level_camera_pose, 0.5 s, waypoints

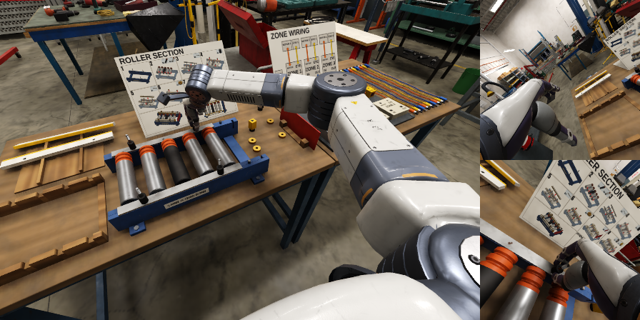R -160 443 594, 0 100 0, -45 0 89, 12, tips 14 32 124, 23 60 125, 6 59 125, -10 43 56, -22 42 51. L -530 170 89, -19 91 38, 41 42 -81, 96, tips 15 12 123, 21 -106 124, 4 -106 125, -13 -107 122, -28 -104 102. Base. Camera 544, 0 72 69, 100 0 0
R460611398500600500455500589012t500500500i500500500m500500500r500500500l500500500 L368542272481591538541542419096t500500500i500500500m500500500r500500500l500500500 B500500500

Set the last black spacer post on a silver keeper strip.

R460611398500600500455500589029t500490500i501511500m500511500r500499502l501499501 L368542272481591537541541419096
